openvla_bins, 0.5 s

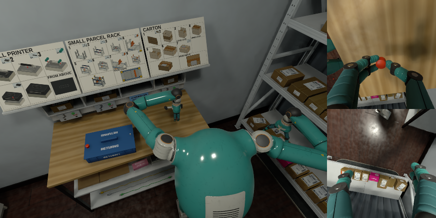R 749 182 1168, 3 67 74, -59 -58 55, 126, tips 0 -75 146, 12 74 147, -12 74 147. L 92 64 1277, 4 69 73, -7 -72 69, 13, tips 0 16 145, 12 -13 146, -12 -13 146. Base. Camera 1084, -3 -67 -74

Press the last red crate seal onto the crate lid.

128 128 128 128 128 128 255 128 128 128 128 128 128 128 128 128 72 137 108 128 125 126 0 128 128 128 128 128 128 128 128 128 128 128 128
